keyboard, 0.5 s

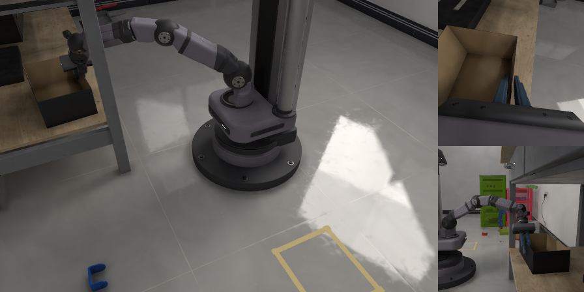R -572 755 1313, -33 77 55, 86 1 52, 16. Camera 1073, 0 66 76, 100 0 0

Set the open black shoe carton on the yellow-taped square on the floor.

> r9 x16
